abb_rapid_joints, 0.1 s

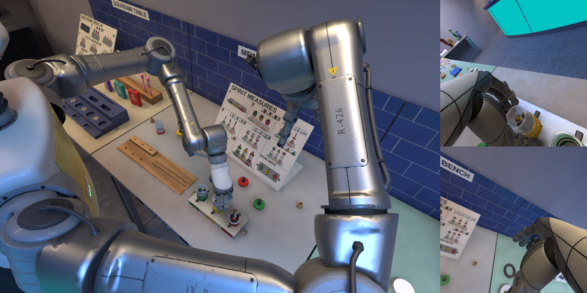R joints 76 63 -36 105 -110 99 -129, 600 -208 500, 0 0 -100, 100 0 0, 104, tips 9 -10 133, 25 112 135, 7 113 135, -11 113 131. L joints 77 36 -102 112 77 -27 -11, 479 -47 94, 0 0 -100, 21 98 0, 52, tips 13 -17 134, 26 -85 136, 7 -85 136, -11 -44 71. Torso joints 870. Base. Camera 226 -494 892, 35 60 -72, 87 -49 1
T_ROB_R: MoveAbsJ [76.3,63.3,-35.5,105.2,-109.6,99.4,-129.4], vmax, fine, tool0;
T_ROB_R: g_MoveTo 103.7;
T_ROB_R: Set_thumb [8.8,-9.9,133.1];
T_ROB_R: Set_index [24.9,112.3,134.9];
T_ROB_R: Set_middle [6.5,112.7,135.3];
T_ROB_R: Set_ring [-11.4,113.1,131.3];
T_ROB_L: MoveAbsJ [76.6,36.2,-101.6,112.3,76.6,-26.6,-10.8], vmax, fine, tool0;
T_ROB_L: g_MoveTo 51.5;
T_ROB_L: Set_thumb [13.1,-17.1,134.4];
T_ROB_L: Set_index [25.7,-85.0,135.7];
T_ROB_L: Set_middle [6.9,-84.7,135.5];
T_ROB_L: Set_ring [-10.8,-43.7,70.9];
Set_torso [870.2];
Set_base [0.0,0.0,0.0];

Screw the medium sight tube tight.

T_ROB_L: MoveAbsJ [76.6,36.1,-101.6,112.3,76.6,-26.5,-10.7], vmax, fine, tool0;
T_ROB_L: g_MoveTo 46.1;
T_ROB_L: Set_thumb [14.1,-21.1,134.4];
T_ROB_L: Set_index [25.7,-81.0,135.7];
T_ROB_L: Set_middle [6.9,-80.7,135.5];
T_ROB_L: Set_ring [-11.0,-43.8,70.2];
Set_base [0.0,0.1,0.0];
